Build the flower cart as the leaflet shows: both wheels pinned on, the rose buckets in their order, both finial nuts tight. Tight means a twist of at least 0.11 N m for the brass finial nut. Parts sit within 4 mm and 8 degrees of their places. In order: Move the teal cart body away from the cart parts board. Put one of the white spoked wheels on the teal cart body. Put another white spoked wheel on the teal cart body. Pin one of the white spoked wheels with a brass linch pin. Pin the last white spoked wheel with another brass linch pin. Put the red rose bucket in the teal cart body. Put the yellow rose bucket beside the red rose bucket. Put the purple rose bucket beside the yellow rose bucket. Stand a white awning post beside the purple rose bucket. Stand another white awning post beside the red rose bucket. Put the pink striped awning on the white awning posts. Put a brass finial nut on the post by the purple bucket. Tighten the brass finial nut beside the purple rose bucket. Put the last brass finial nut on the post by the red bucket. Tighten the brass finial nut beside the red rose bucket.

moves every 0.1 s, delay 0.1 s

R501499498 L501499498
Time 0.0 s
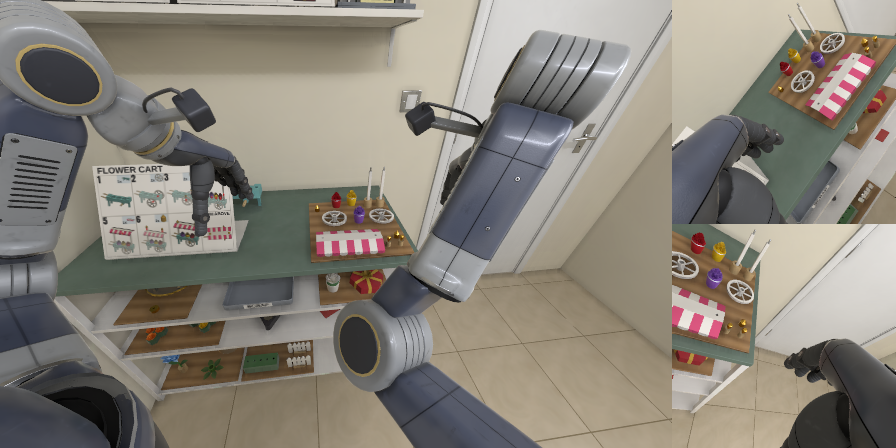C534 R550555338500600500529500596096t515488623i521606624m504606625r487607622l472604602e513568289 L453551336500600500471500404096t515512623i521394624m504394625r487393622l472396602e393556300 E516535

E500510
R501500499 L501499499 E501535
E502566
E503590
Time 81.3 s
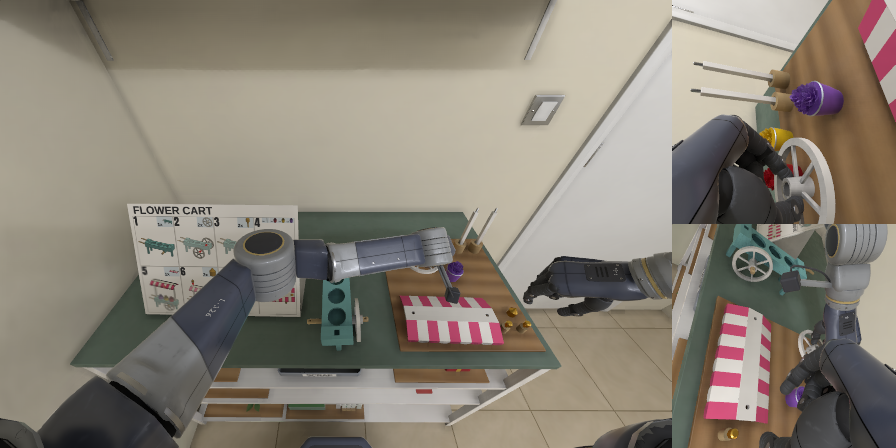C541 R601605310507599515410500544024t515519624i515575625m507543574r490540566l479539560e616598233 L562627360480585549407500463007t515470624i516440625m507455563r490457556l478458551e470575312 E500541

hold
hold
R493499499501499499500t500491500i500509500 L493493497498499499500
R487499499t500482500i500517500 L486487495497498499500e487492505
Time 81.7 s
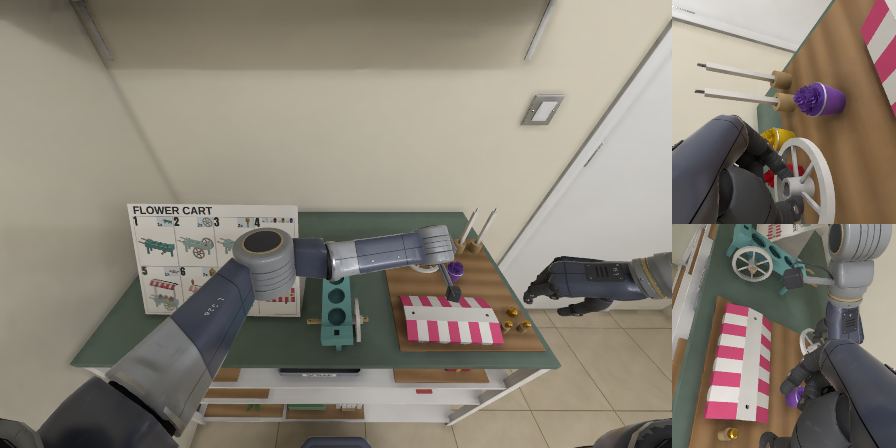C541 R601605310507599515410500544025t515519624i515575625m507543574r490540566l479539560e616598233 L561626360480585549407500463007t515470624i516440625m507455563r490457556l478458551e470575312 E500541

R482499498501499500500t500475500i500524500 L479482493496497498500
R479500497501498500500t501477499i501522499 L475479490495496498500
R477500498502498499500i501514498 L473476489494496498500
R475500498502498499500t500493499e499504502 L471475488494495497500
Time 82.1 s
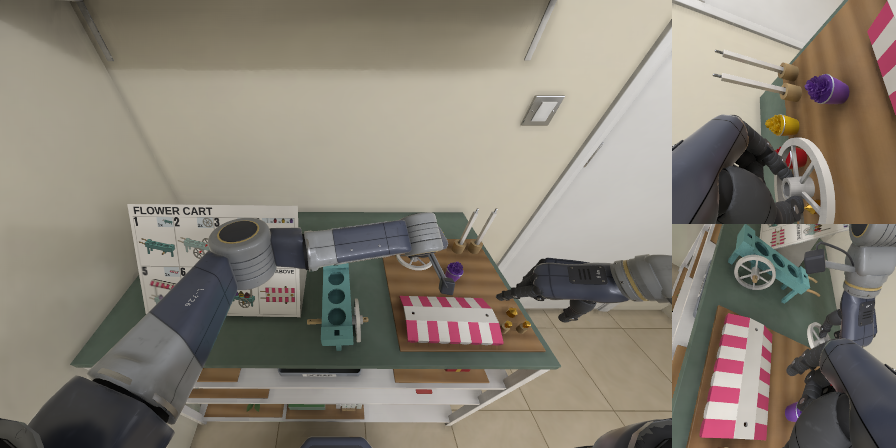C541 R593605309508598517409500542066t515492624i515602625m507543574r490540566l479539560e615600233 L552618356481589542409500458007t515470624i516440625m507455563r490457556l478458551e461572315 E500541

R474499498502498499500 L470477488493495497500e473492504
R474499498502498500500 L470479488493495497500
R474500498502497500500 L471481488493494497500
R475501498502497499500 L471485488493494497500e475495501
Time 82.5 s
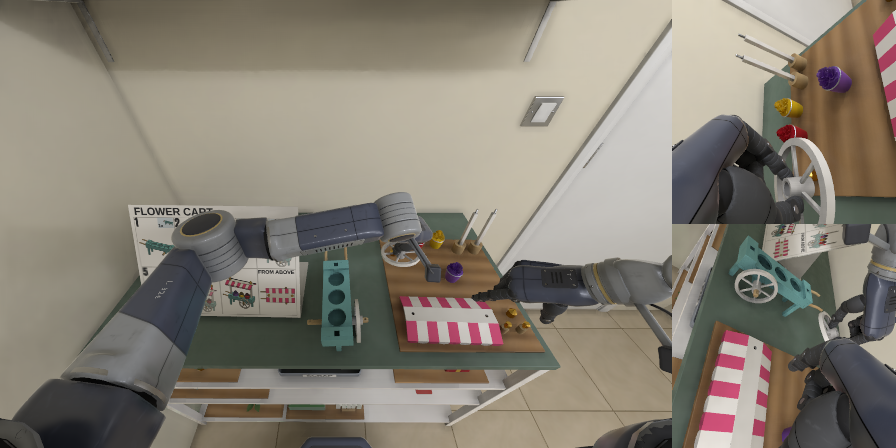C541 R582606309508598521408500539072t515487623i515606624m507543574r490540566l479539560e614603234 L540609351483593532413500451007t515470624i516440625m507455563r490457556l478458551e449569317 E500541

R475500498502497499500e501503507 L472488488493494496500
R474499498 L471491488493494496500
R474500498502498500500 L471494488493493496500
R474501498502497500500 L471498487492492495500
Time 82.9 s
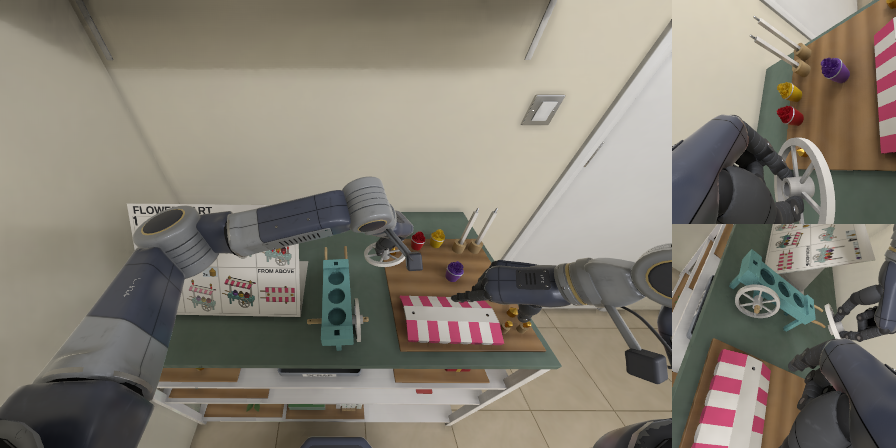C541 R571605309509597523406500535072t515488623i515606624m507543574r490540566l479539560e613603236 L527604346486597521418500443007t515470624i516440625m507455563r490457556l478458551e437567316 E500541

R475501498502497499500 L472498487492492494500
R474502498502497499500 L472498487493491493500t502486496
R474501498502497499500e500501509 L471498487493490492500
R475500498503497500500 L470499487493490492500
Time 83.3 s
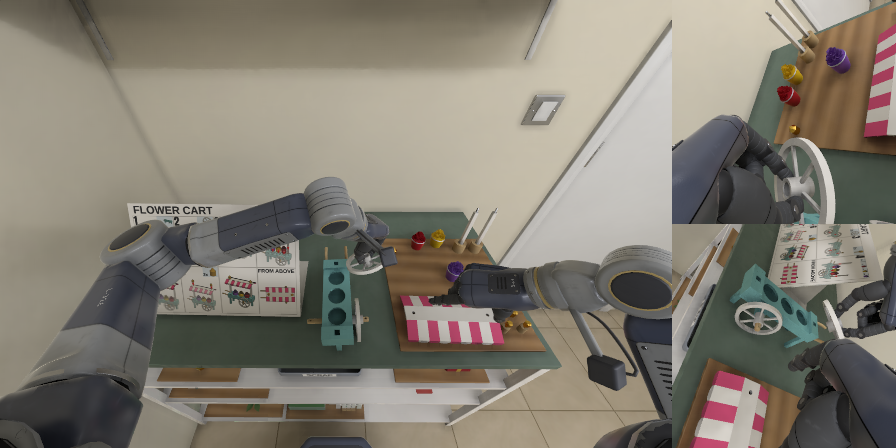C541 R560606309509596526405500531072t515488623i515606624m507543574r490540566l479539560e613605240 L515603340494599509426502433007t515470624i516440625m507455563r490457556l478458551e424572313 E500541

R476501498503497499500 L470499487493489491500
R476502498502497499500 L470500488494489491500e469515481
R475502498502497500500 L470499488494489491500
R475502499503497500500 L471499488494490490500
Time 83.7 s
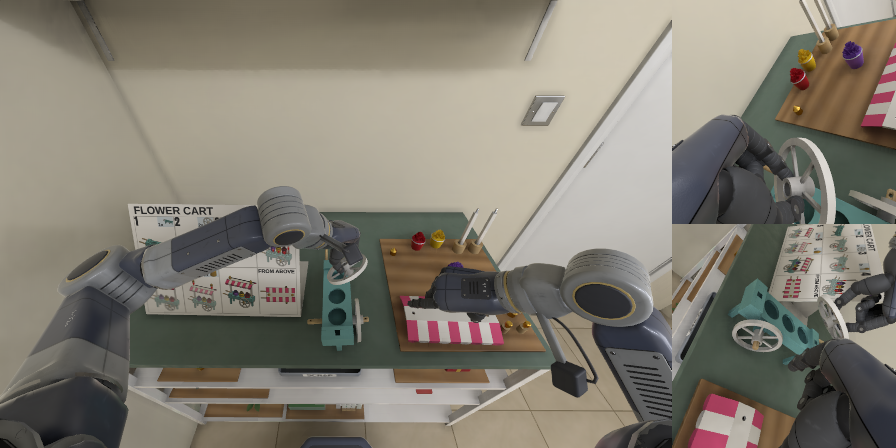C541 R550607309509595530404500527072t515488623i515606624m507543574r490540566l479539560e612606246 L503604334508600499439504421007t516470624i516440625m507455563r490457556l478458551e411579306 E500541

R476502498503497499500e501498518 L473500488495491490500
R476501498502497499500 L475500487495491490500
R476501498502496500500 L477499487496492490500e478519470
R475503497503496500500 L478500488497493490500
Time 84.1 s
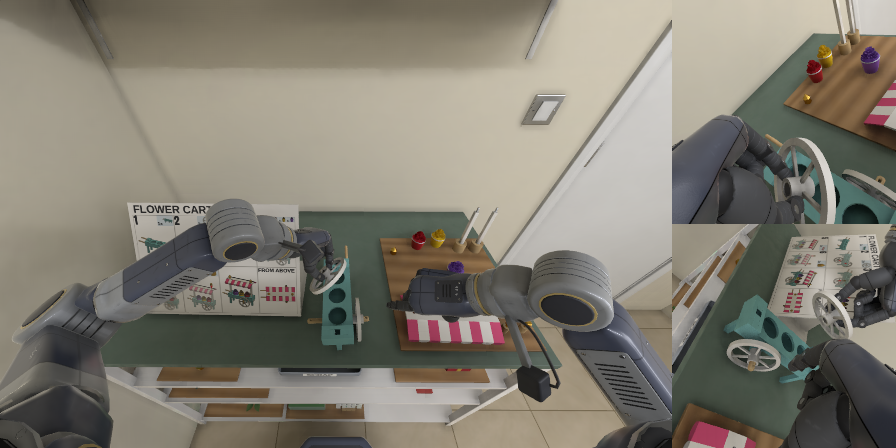C541 R539607309508594534402501522072t515488623i515606624m507543574r490540566l479539560e612604254 L492603329524597494452506413007t516470624i516440625m507455563r490457556l478458551e399588294 E500541

R474503496503497500500 L479502487497493490500
R474503496503496500500 L479503487498494490500
R474504497503496500500 L479504487499494489500
R475505498502496500500 L478506487500493488500e495531445
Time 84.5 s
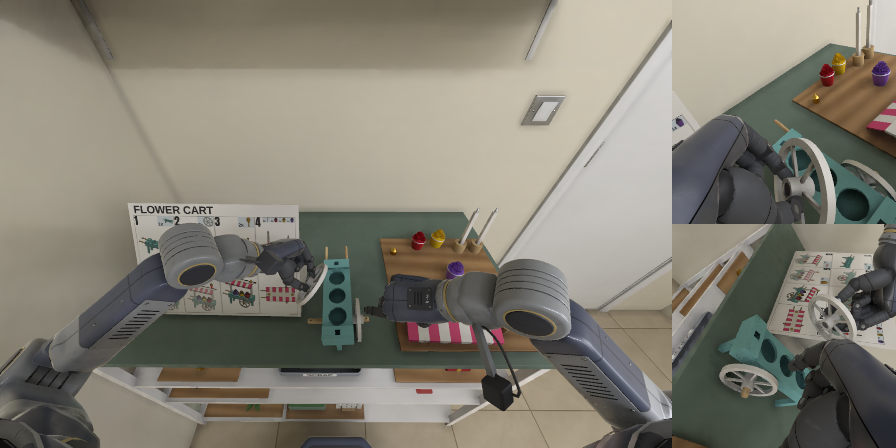C541 R528609308506592538401500516072t515488623i515606624m507543574r490540566l479539560e610605262 L483604324540591494462510408007t516470624i516440625m507455563r490457556l478458551e391598277 E500541

R475506497503496500500 L478508486500493488500
R476507497503496500500 L480509486500494487500
R478507497503496500500 L482510487501494487500
R479507497503496500500 L484509489502493488500
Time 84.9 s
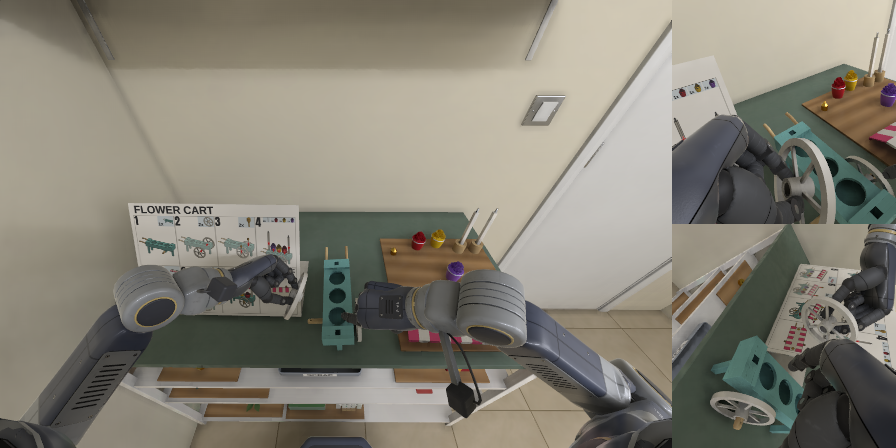C541 R517612307505591542401500510072t515488623i515606624m507543574r490540566l479539560e605606272 L475607318558581499475517405007t516470624i516440625m507455563r490457556l478458551e393613251 E500541

R484506497503497500500e493500511 L489507492502495490500
R489505497502497500500 L493505495501497493500e515507469
R491504498502498500500 L496504496502498495500e481479476
R491504498502498500500 L496505495502498494500e450448476
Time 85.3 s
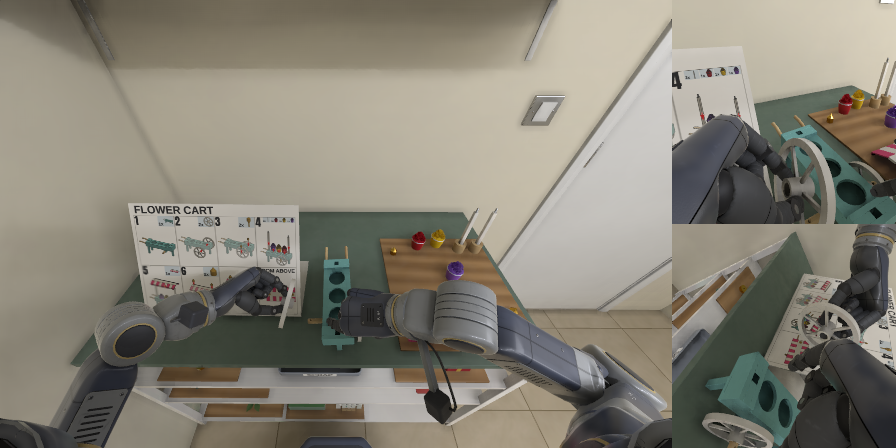C541 R510615307503589545400500505072t515488623i515606624m507543574r490540566l479539560e601606277 L471610316569572506484523404007t516470624i516440625m507455563r490457556l478458551e403622230 E500541

R487507497502497499500 L494508494501497492500e448434476
R483510496503497499500 L493511494502497489500e462436481
R485511496504497499500 L494511496504497489500e477454487
R490511497503498498500 L495510498504497492500e489476493
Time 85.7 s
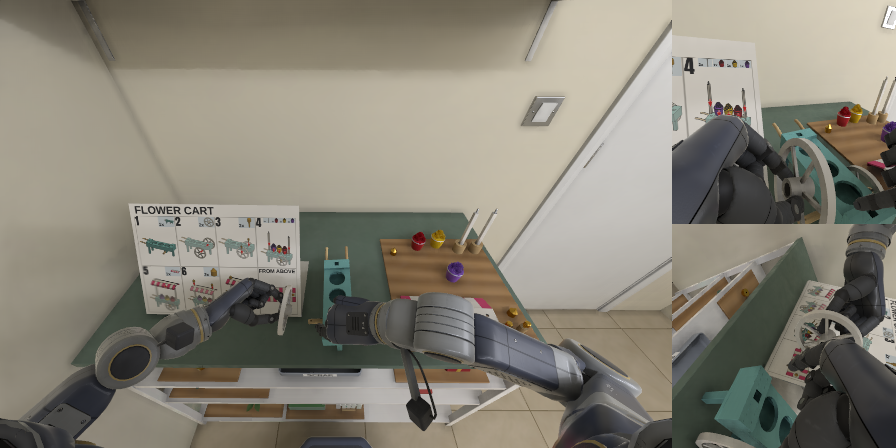C541 R504619306502587549400502502072t515488623i515606624m507543574r490540566l479539560e598608279 L469614314577563510491527404007t516470624i516440625m507455563r490457556l478458551e384597220 E500541

R492510497503499498500 L497508499503498493500e495488497
R493508497503499498500 L499507498503499494500e497492500
R494507497502498498500 L499508498503499495500e498495501
R495506497 L499506499502499496500e499498501
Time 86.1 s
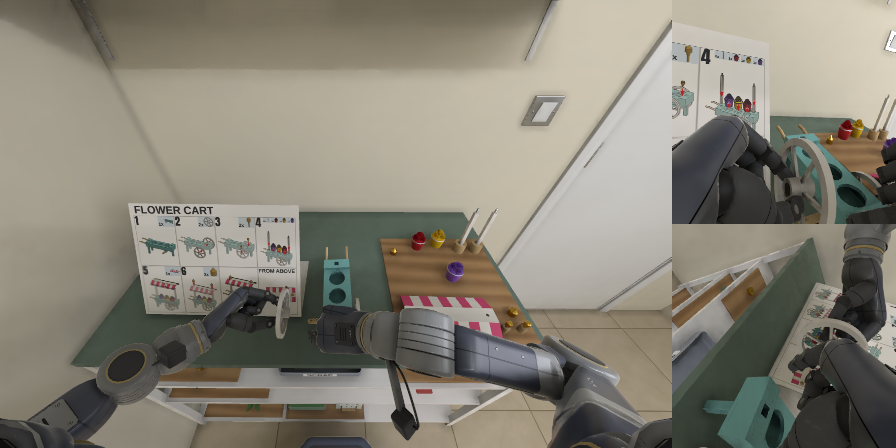C541 R500623305504585553400505500072t515488623i515606624m507543574r490540566l479539560e594609282 L468617314583554515497532405006t516469624i516440625m507455563r490457556l478458551e381589218 E500541

R498502498501500500500 L500502499501499498500
L501500499e499500501
L501499499
R501500499
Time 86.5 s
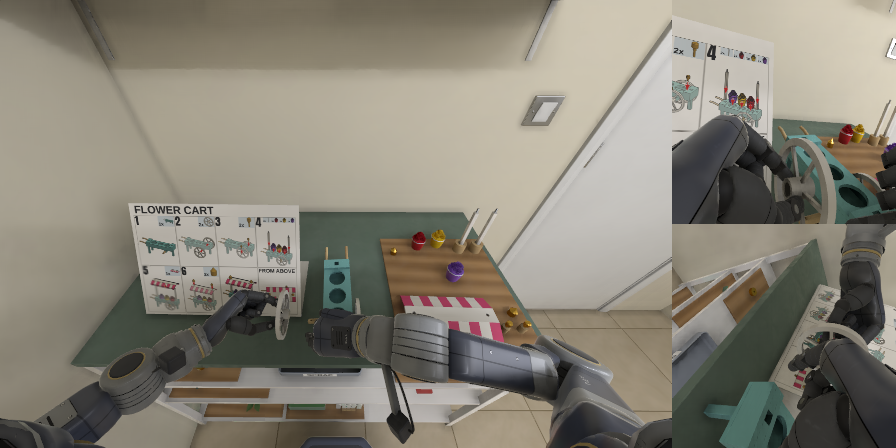C541 R499624305504584553400506499072t515488623i515606624m507543574r490540566l479539560e593610282 L468619314584551517499533406006t516469624i516440625m507455563r490457556l478458551e381588218 E500541

hold
hold
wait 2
R501500500 L502500499
R502500500
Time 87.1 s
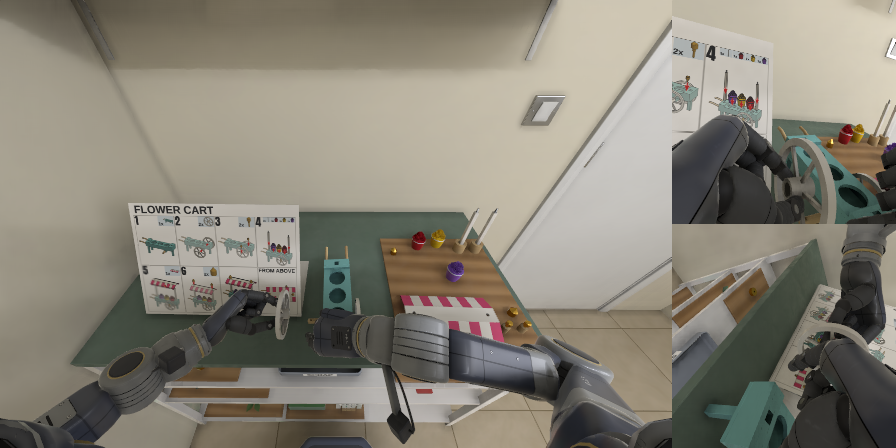C541 R500624305504584553400506499072t515488623i515606624m507543574r490540566l479539560e593610282 L468618314584551517499534406006t516469624i516440625m507455563r490457556l478458551e380588218 E500541

hold
L501499499
hold
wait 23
R500502500
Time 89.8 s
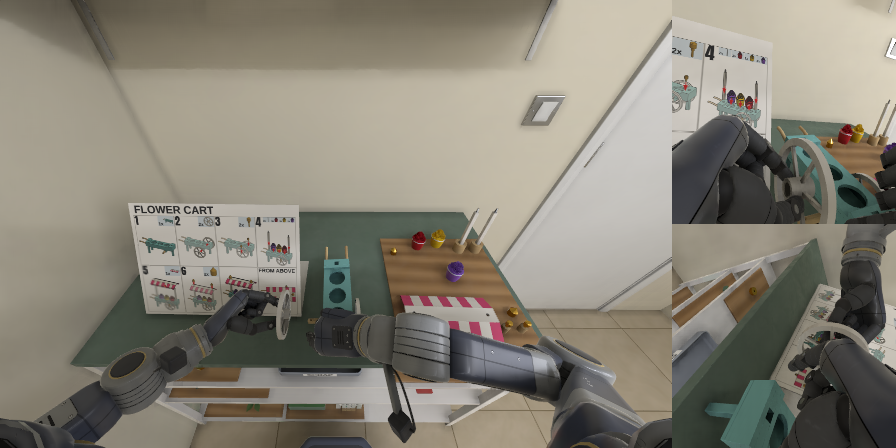C541 R500624305504584553400506499072t515488623i515606624m507543574r490540566l479539560e594610282 L468618314584551517499533406006t516469624i516440625m507455563r490457556l478458551e380588219 E500541

R501504500
R501506501
R501508502
R501509502
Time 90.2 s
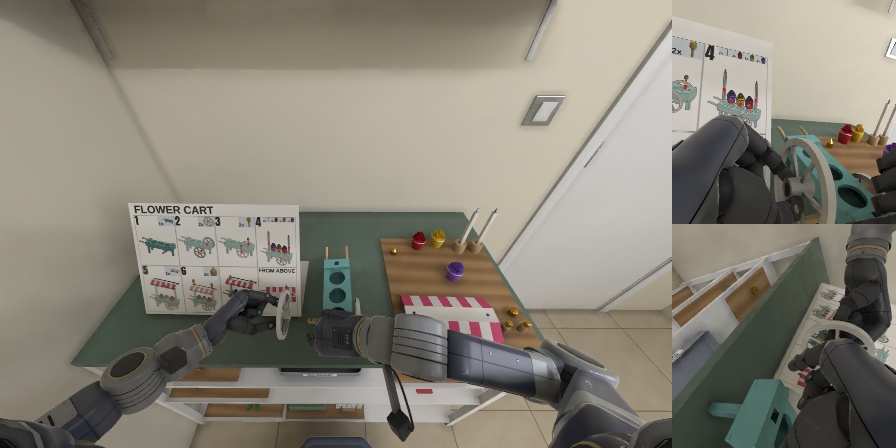C541 R500627306504584553400506499072t515488623i515606624m507543574r490540566l479539560e594610280 L468618314584551517499534406006t516469624i516440625m507455563r490457556l478458551e380588219 E500541

R501509502499500500500
R500507502
R500504501
hold
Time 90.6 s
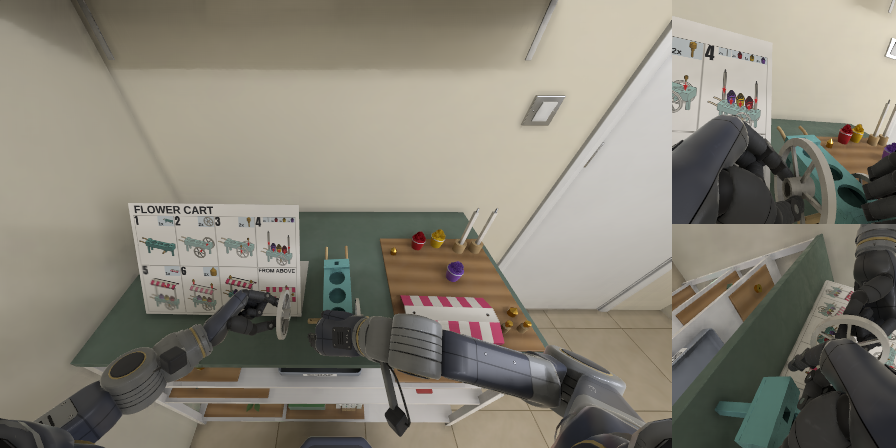C541 R500630307504585553400506499072t515488623i515606624m507543574r490540566l479539560e595611278 L468618314584551517499533406006t516469624i516440625m507455563r490457556l478458551e380588219 E500541

R500500499
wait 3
Rt500504501i500496501
Rt500507502i500489502
hold
Rt500506501i500493501
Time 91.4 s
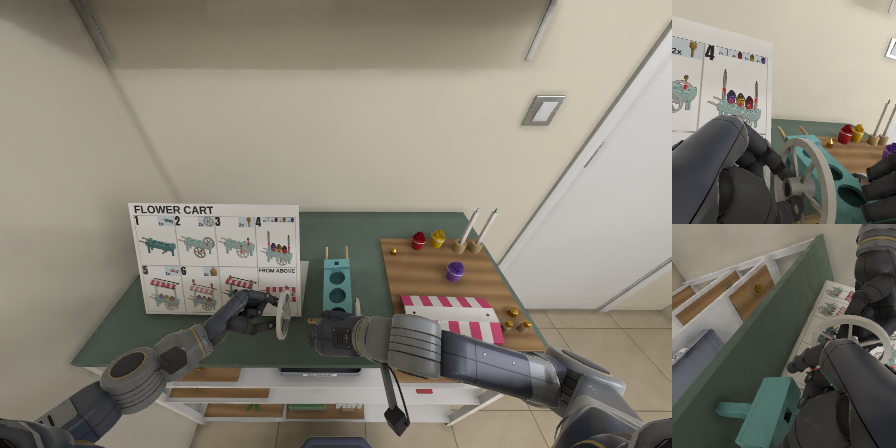C541 R500630307504585553400506499066t515491624i515601625m507543574r490540566l479539560e595611278 L468618314584551517499533406006t516469624i516440625m507455563r490457556l478458551e380588219 E500541

Rt500503500i500495500
hold
Ri499496499
Rt500501499i500496500
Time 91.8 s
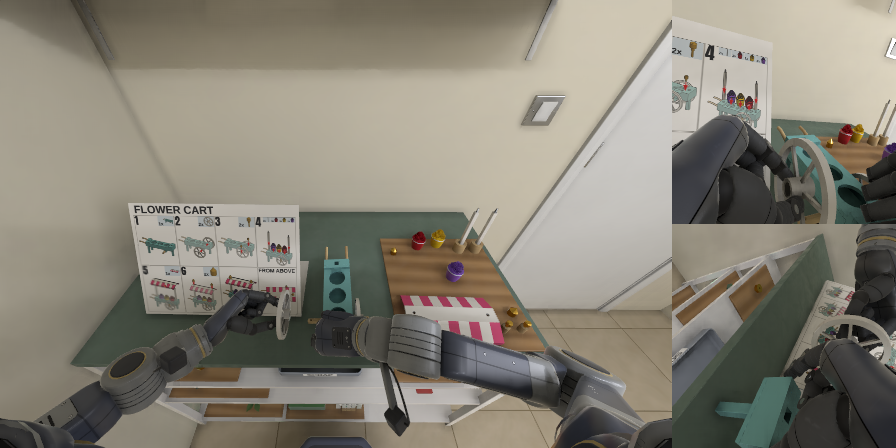C541 R500630307504585553400506499055t515497625i516592626m507543574r490540566l479539560e595611278 L468618314584551517499533406006t516469624i516440625m507455563r490457556l478458551e380588219 E500541

Rt500503500i500495500
Rt500504500i500494500
Rt500504500i500495500
Rt500504500i500495500
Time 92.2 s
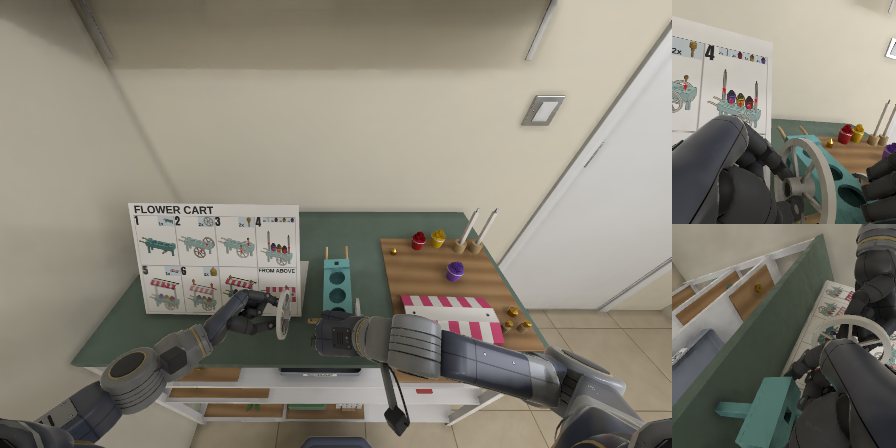C541 R500630307504585553400506499050t515499625i515586625m507543574r490540566l479539560e595611278 L468618314584551517499533406006t516469624i516440625m507455563r490457556l478458551e380588219 E500541

Rt500504500i500499500
Ri500495500
Rt500511500i501487499m500500497r500500498l500500498
Rt500519500i501479498r500500497
Rt501521500i502479498m500500497l501500497
Rt501522499i502478497m500500497r500500497
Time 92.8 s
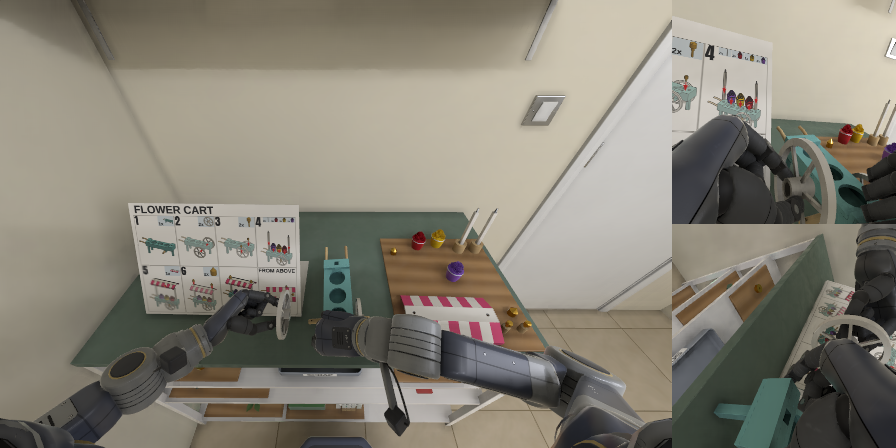C541 R500630307504585553400506499045t515502624i515582625m507544572r490540563l479539558e595611278 L468618314584551517499533406006t516469624i516440625m507455563r490457556l478458551e380588219 E500541

Rm500500497r500500497l501500498
Rt501522499m500500497l500500498
Rm500500497r500500497l500500498
hold
R501498499500500501500m500500497r500501497l500501498
R502497500499500502500
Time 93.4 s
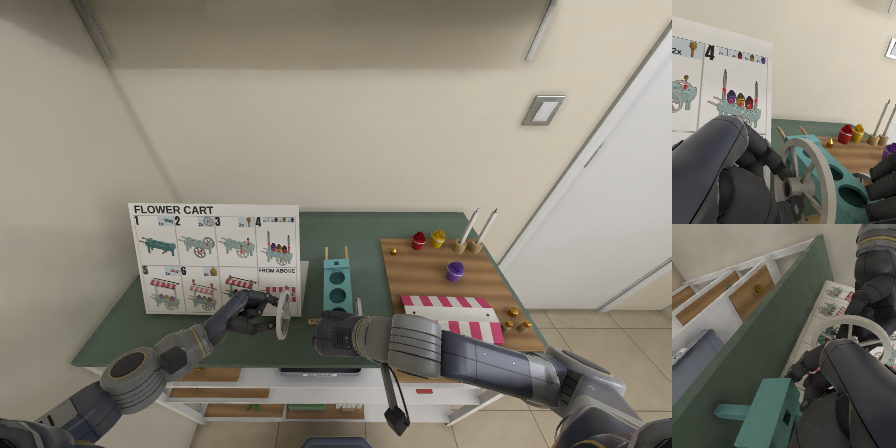C541 R500630307504585553400506499045t515503624i515582625m507544567r491540559l479539554e595611278 L468618314584551517499533406006t516469624i516440625m507455563r490457556l478458551e380588219 E500541

R502495501497500502500m500500497l500501498
R502493502497500503500
R503493501496501502500m500501498r499501499l500501498
R504492502496501502500
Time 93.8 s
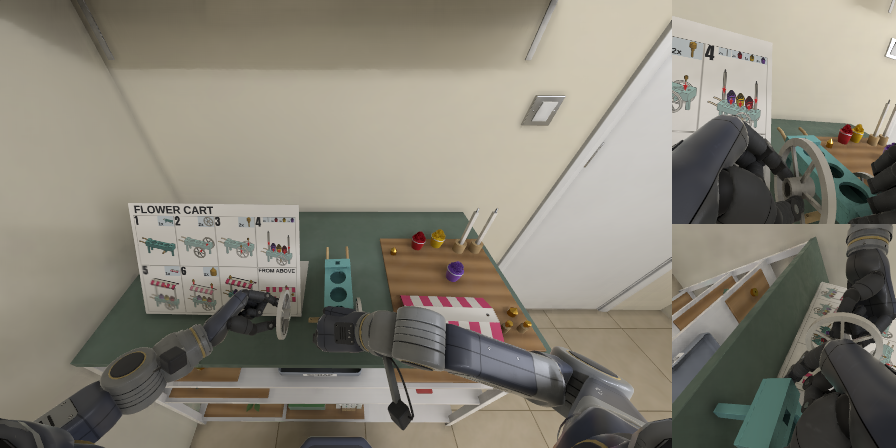C541 R500629308501587550400502499045t516503624i515582625m507544564r491541557l479541552e597610277 L468618314584551517499533406006t516469624i516440625m507455563r490457556l478458551e380588219 E500541

R504492502495501501500
R504491502495501501500t500522499r500502499
R504492501496501501500
R505493500496501500500
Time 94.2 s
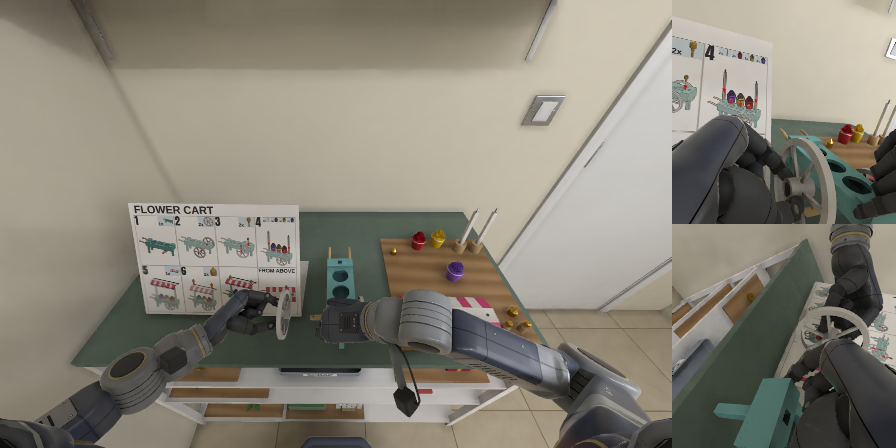C541 R502625309500590543400499500045t515503624i515582625m507545563r490542556l478541551e598609278 L468618314584551517499533406006t516469624i516440625m507455563r490457556l478458551e380588219 E500541

R506494499497501500500
R507495499497501500500
R507496499498501500500
R507496499499501500500
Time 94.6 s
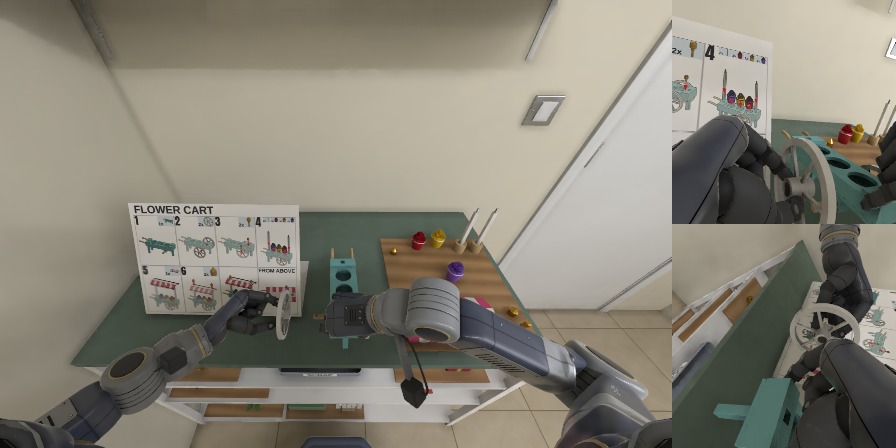C541 R504623309500592538400499501045t515503624i516582626m507545563r490543556l478541551e599607279 L468618314584551517499533406006t516469624i516440625m507455563r490457556l478458551e380588219 E500541

R506497498499501500500 Lt500487497
R504498498499501500500
R503499498
hold
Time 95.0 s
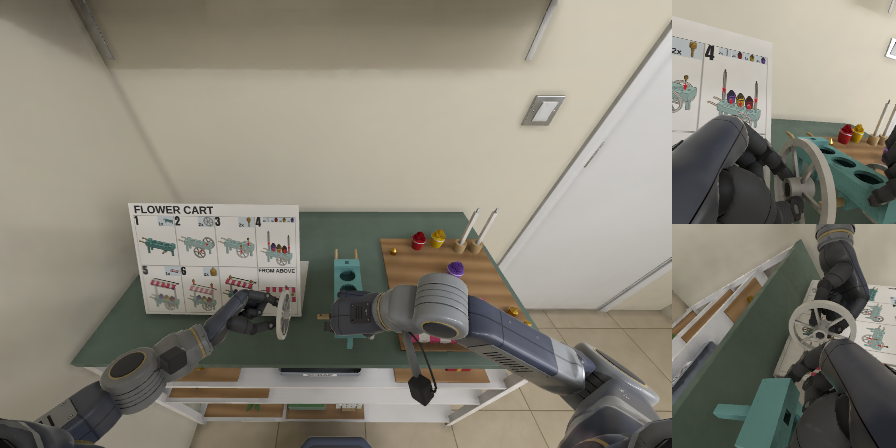C541 R506622308500593537400499503045t514503624i516582626m507545563r490543556l478541551e600607277 L468618314584551517499533406007t515470624i516440625m507455563r490457556l478458551e380588219 E500541

Rt503522499
hold
hold
L503503501t502486496
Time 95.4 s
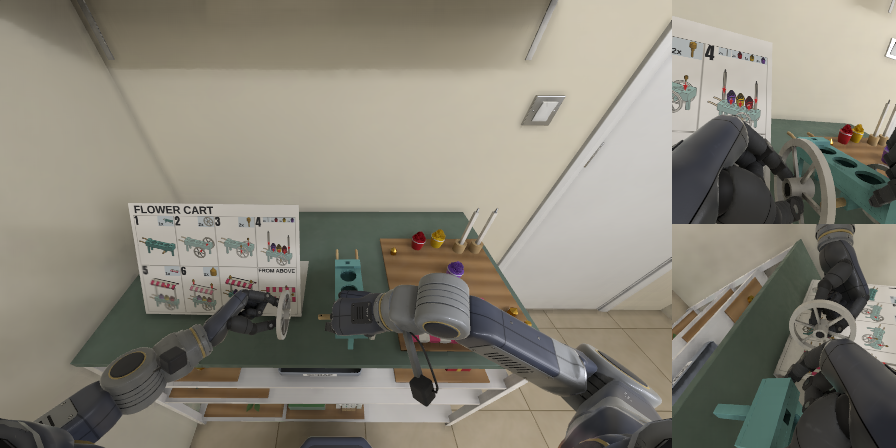C541 R507622308500593537400499503045t515503624i516582626m507545563r490543556l478541551e601607277 L468618314584551517499533406007t515470624i516440625m507455563r490457556l478458551e380588219 E500541

L506508503
L509514504500499500500
L510517506
L511518506501499500500
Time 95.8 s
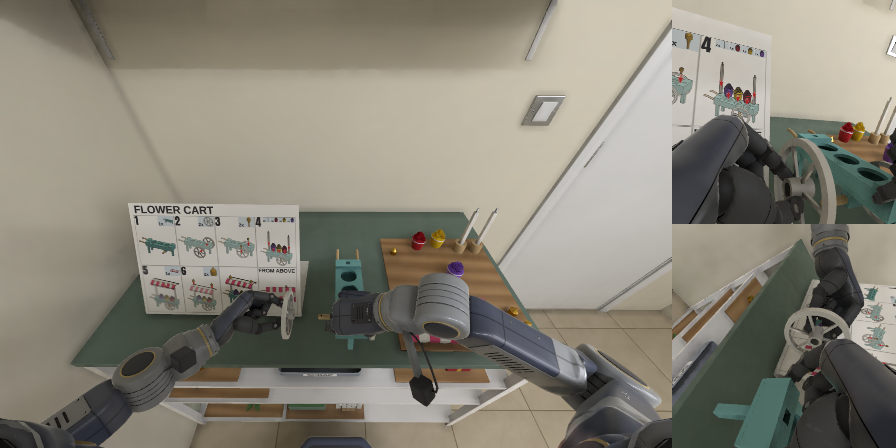C541 R507622308500593536400499503045t515503624i516582626m507545563r490543556l478541551e601607277 L470622315584551517499533406006t515469624i516440625m507455563r490457556l478458551e382593221 E500541

L512517505
L511515504500499500500
L510512503
L509508502
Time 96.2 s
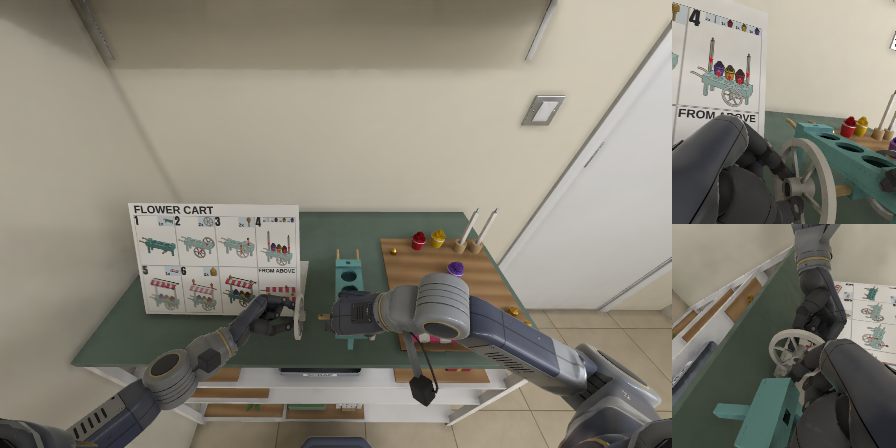C541 R507622308500593537400499503045t515503624i516582626m507545563r490543556l478541551e601607277 L475630318584551519500534406006t515469624i516440625m507455563r490457556l478458551e386602224 E500541

L509506502
L508505501
L506503501
L504501500
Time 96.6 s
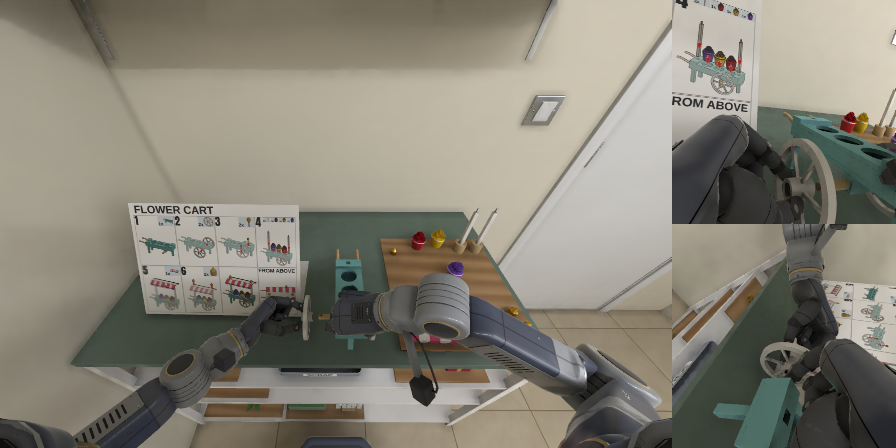C541 R507622308500593537400499503045t515503624i516582626m507545563r490543556l478541551e601607277 L479633319584551519500534406006t515469624i516440625m507455563r490457556l478458551e388606226 E500541

L503500500
L503500499
hold
hold
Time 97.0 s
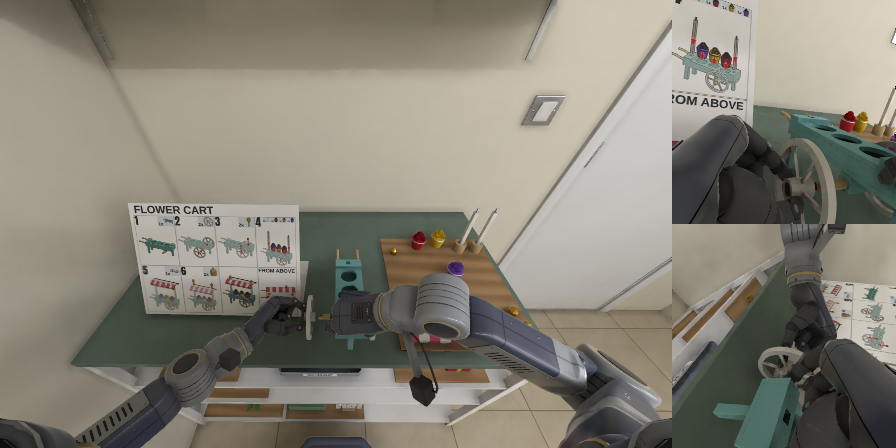C541 R507622308500593537400499503045t515503624i516582626m507545563r490543556l478541551e601607277 L481634320584551519500534406006t515469624i516440625m507455563r490457556l478458551e388606227 E500541

hold
L501499500
L502499500
L503499500
L503499499
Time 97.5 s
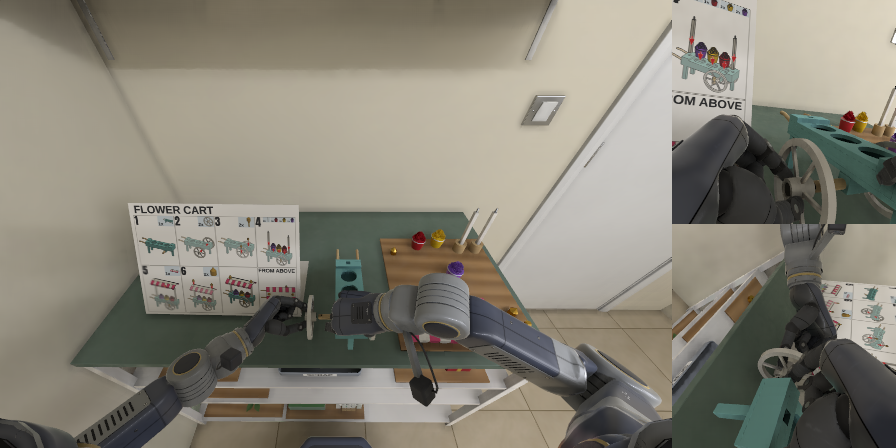C541 R507622308500593537400499503045t515503624i516582626m507545563r490543556l478541551e601607277 L481633320584551519500534406006t515469624i516440625m507455563r490457556l478458551e388607228 E500541

L503500499
L504500499
L504500499
L504500499
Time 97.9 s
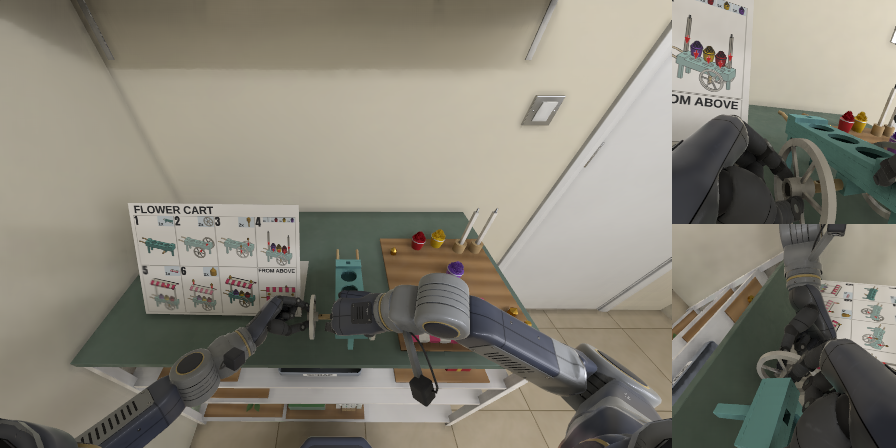C541 R507622308500593537400499503045t515503624i516582626m507545563r490543556l478541551e601607277 L482634320584551519501534406006t515469624i516440625m507455563r490457556l478458551e388607229 E500541

L505500498
L504500498
L503500499
L503500499
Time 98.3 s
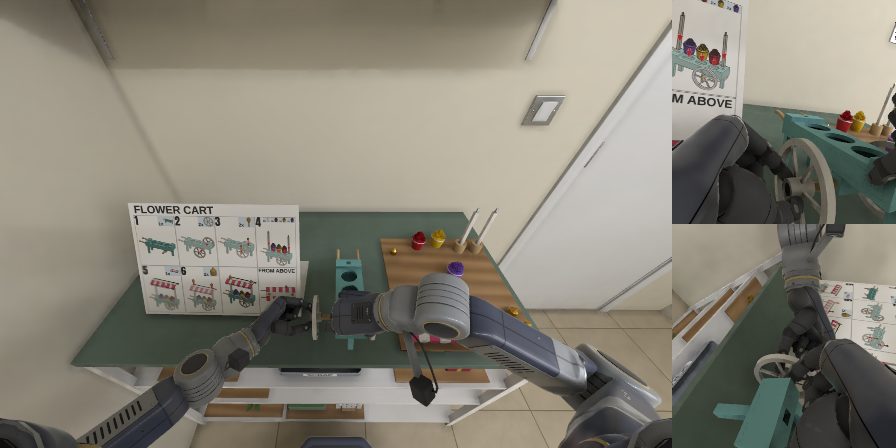C541 R507622308500593537400499503045t516503624i516582626m507545563r490543556l478541551e601607277 L484634320584551519501534406006t515469624i516440625m507455563r490457556l478458551e389608229 E500541

hold
L501499499
Rt503522499
hold
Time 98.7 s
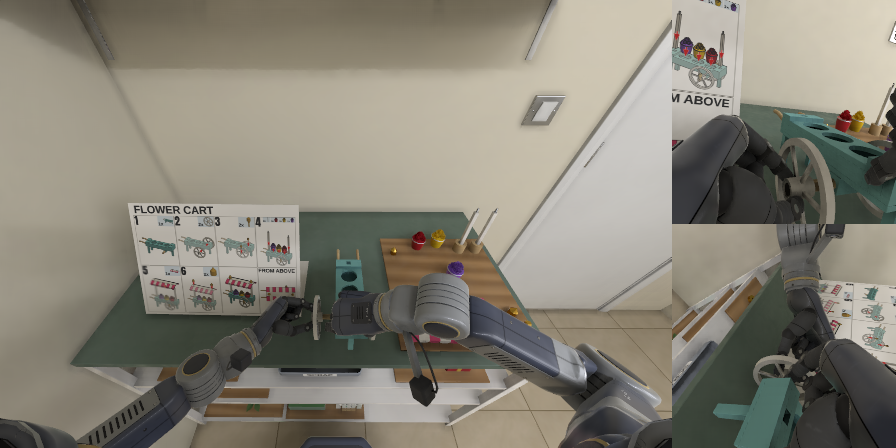C541 R507622308500593537400499503045t516503624i516582626m507545563r490543556l478541551e601607277 L485634320584551519500534406006t515469624i516440625m507455563r490457556l478458551e389608230 E500541

hold
L501499499
L503499500
L505499500
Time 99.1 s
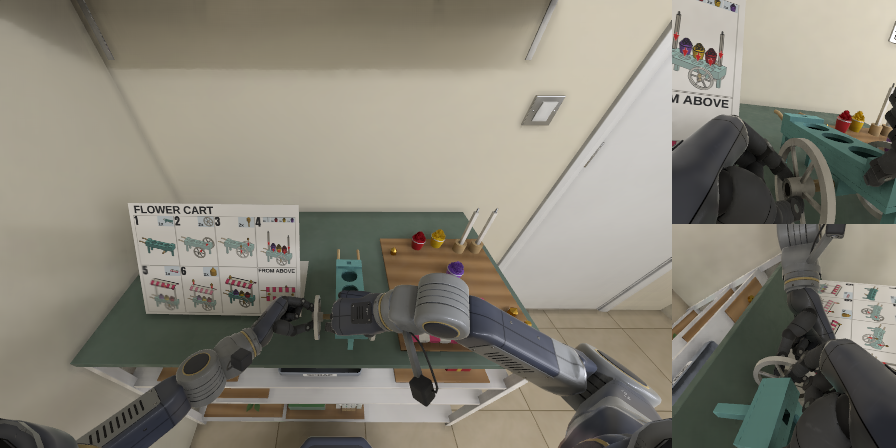C541 R507622308500593537400499503045t516503625i516582626m507545563r490543556l478542551e601607277 L485634320584551519500534406006t515469624i516440625m507455563r490457556l478458551e389608230 E500541

L505500499
L506500499
R500499499 L507499499
L507499499
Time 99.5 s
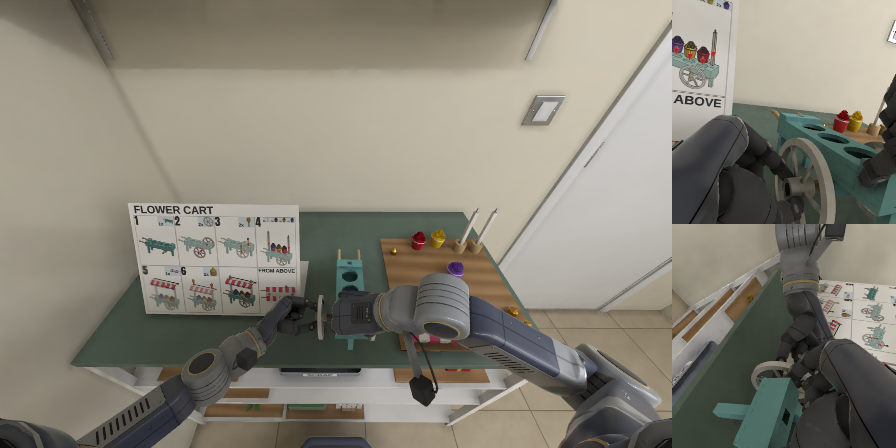C541 R507622308500593537400499503045t517503625i516582626m507545563r490543556l478541551e601607277 L488634320584551519500534406006t515469624i516440625m507455563r490457556l478458551e389609232 E500541

L506499499
L506499499
L506499498
L506500498
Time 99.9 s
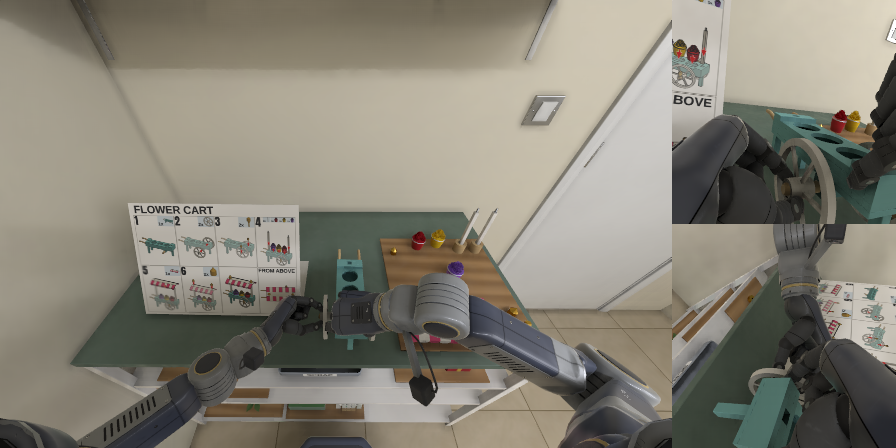C541 R506622308500593537400499503045t517503625i516582626m507545563r490543556l478541551e601607277 L490633320584551519500534406006t515469624i516440625m507455563r490457556l478458551e389610234 E500541

Rt500522499 L505500499
L504500499
L503500499
hold
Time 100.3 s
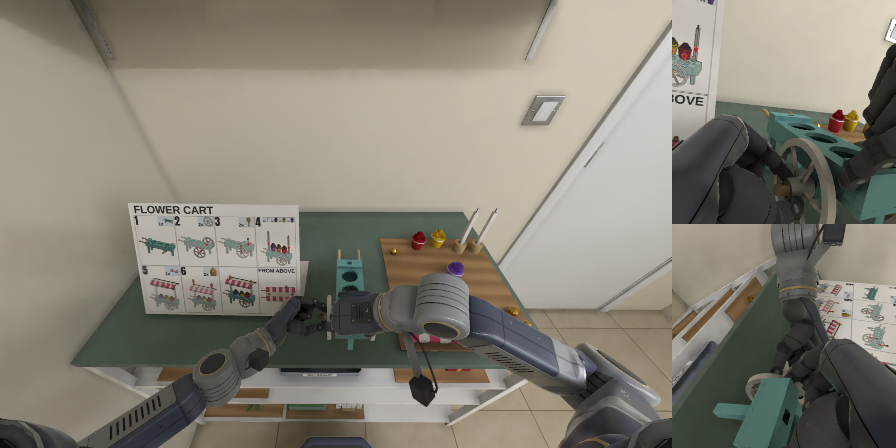C541 R506622308500593536400499503045t516503625i516582626m507545563r490543556l478541551e600607277 L492634320584551519500534406006t515469624i516440625m507455563r490457556l478458551e390611235 E500541

hold
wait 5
Lt501493498i501507498
Lt499500500i500501500
Lt500502500i500499500
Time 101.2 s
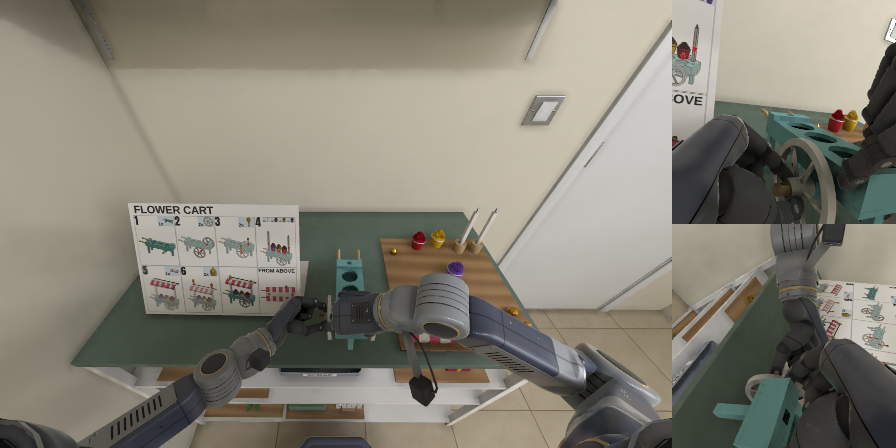C541 R506622308500593537400499503045t516503624i516582626m507545563r490543556l478541551e600607277 L492634320584551519500534406007t515470624i516440626m507455563r490457556l478458551e390611236 E500541

Lt500503500i500497500
Lt500503500i500496500
Lt500507500i499491500m500500502r500501502l500501501
Lt500508500i499489500m500503504r500504504l500500503
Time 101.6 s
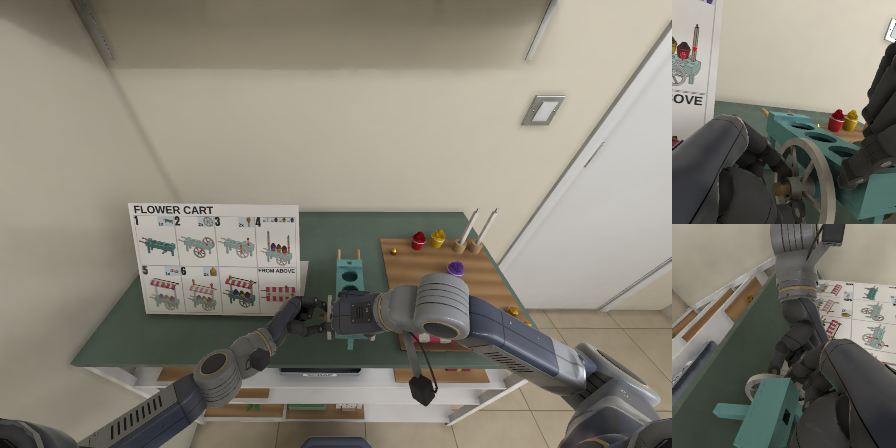C541 R506622308500593537400499503045t516503625i516582626m507545563r490543556l478542551e600607277 L492634320584551519500534406011t515473624i516437626m507455563r490457556l478458551e390611236 E500541

Lm500501507r500501505l501502505
Lm500500506r500501503l500501503
Lm500499506r500499504l501502504
Lm500500505
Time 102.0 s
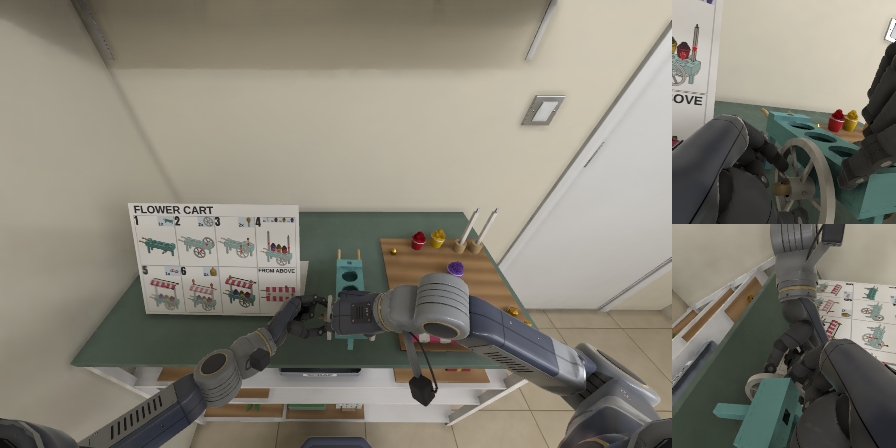C541 R506622308500593537400499503045t516503625i516582626m507545563r490543556l478541551e600607277 L492634320584551519500534406024t515480624i515426626m507457570r490459561l478460555e390611236 E500541

Lm500500502r500499503l501501503
Lm500500502r500500502
Ll500500502
Lr500501501l500500501
Lr500501501
hold
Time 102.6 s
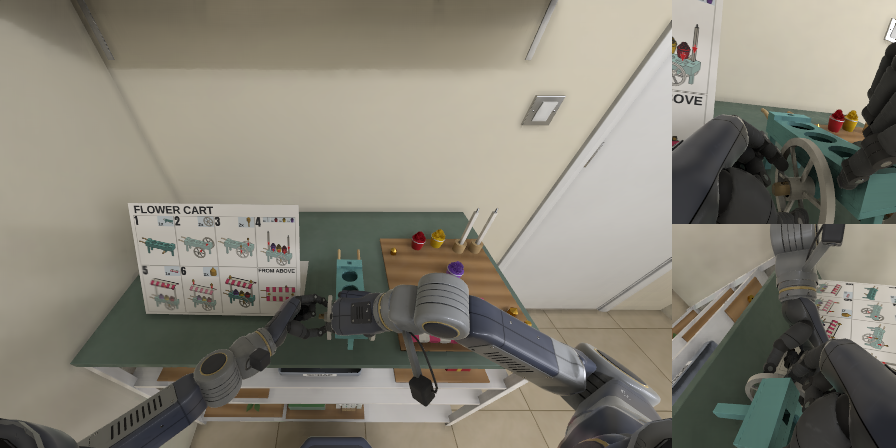C541 R506622308500593537400499503045t516503625i516582626m507545563r490543556l478541551e600607277 L492634320584551519500534406024t515481624i515426626m507457574r490459565l479461560e390611236 E500541

L499500499
L497499499
L495499499
L493499499
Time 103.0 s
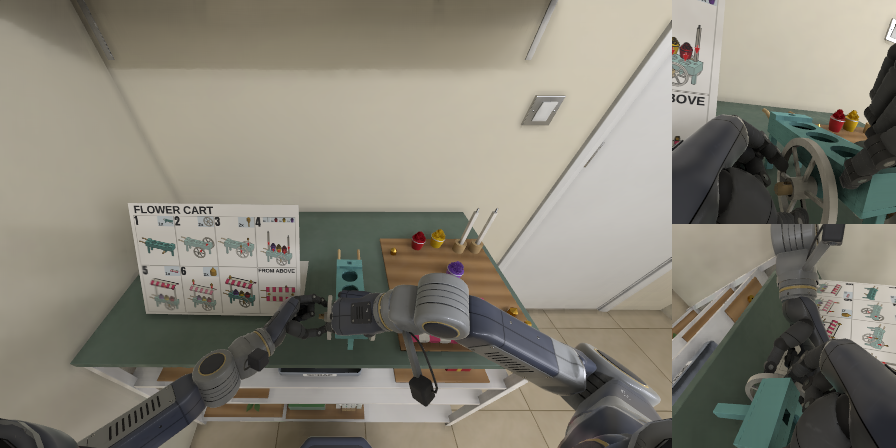C541 R506622308500593537400499503045t516503625i516582626m507545563r490543556l478541551e600607277 L491634320584551519500534406024t515481624i515426626m507457574r490460566l479461560e390611235 E500541

L491498499
L489498499
L488496498
L487493496
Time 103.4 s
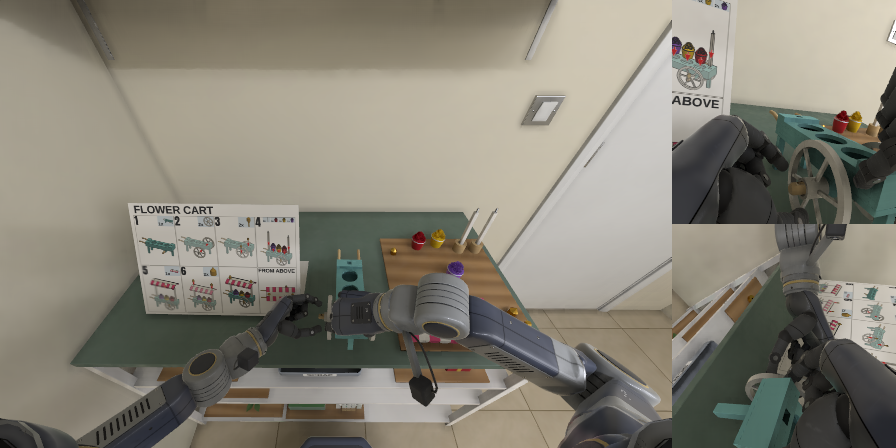C541 R506622308500593537400499503045t516503625i516582626m507545563r490543556l478541551e600607277 L487633320584551519501534406024t515481624i515426626m507457574r490460566l479461560e389609232 E500541

L486489495
L484486494
L482482494499501501500
L482479494498501504500
